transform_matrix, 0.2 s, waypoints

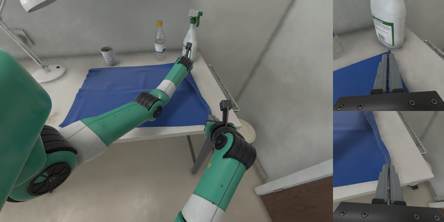R 439 348 150, 27 76 -58, 94 -34 0, 3. L 452 760 148, 33 83 -44, 93 -37 0, 3. Base. Head 80 50. Camera 213 75 558, 11 63 -77, 98 -17 0
right matrix: 0.202 0.940 0.274 0.439 0.548 -0.340 0.764 0.348 0.812 -0.004 -0.584 0.150; gripper: 0.003
left matrix: 0.161 0.929 0.333 0.452 0.409 -0.370 0.834 0.760 0.898 0.002 -0.440 0.148; gripper: 0.003
base: 0.000 0.000 0.000
head: 1.396 0.874

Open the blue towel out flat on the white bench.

right matrix: 0.208 0.934 0.290 0.451 0.544 -0.357 0.760 0.347 0.813 0.000 -0.582 0.129; gripper: 0.036
left matrix: 0.168 0.921 0.352 0.464 0.388 -0.390 0.835 0.759 0.906 -0.004 -0.423 0.128; gripper: 0.036
